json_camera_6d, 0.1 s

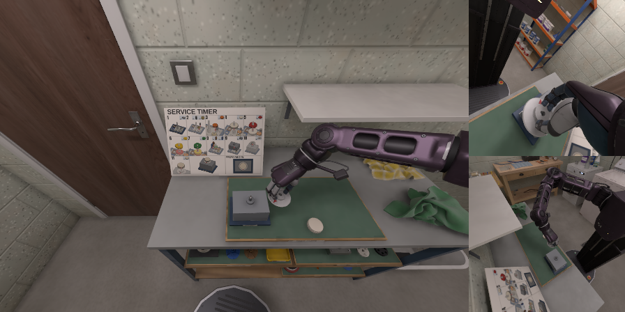R 139 113 471, 0 72 70, -95 21 -21, 24, tips 12 22 105, 20 59 105, 5 58 105, -8 36 47, -18 35 43. Base. Camera 574, 0 -72 -70
{"arm": {"position": [0.139, 0.113, 0.471], "rotation": [0.299, 0.664, -0.685, -0.954, 0.209, -0.214], "gripper": 0.024, "thumb": [0.012, 0.022, 0.105], "index": [0.020, 0.059, 0.105], "middle": [0.005, 0.058, 0.105], "ring": [-0.008, 0.036, 0.047], "little": [-0.018, 0.035, 0.043]}, "base": [0.000, 0.000, 0.000]}

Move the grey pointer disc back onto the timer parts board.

{"arm": {"position": [0.164, 0.143, 0.492], "rotation": [0.068, 0.695, -0.716, -0.998, 0.047, -0.049], "gripper": 0.009, "thumb": [0.014, 0.043, 0.098], "index": [0.019, 0.048, 0.102], "middle": [0.005, 0.049, 0.102], "ring": [-0.008, 0.036, 0.046], "little": [-0.018, 0.034, 0.043]}, "base": [0.000, 0.000, 0.000]}
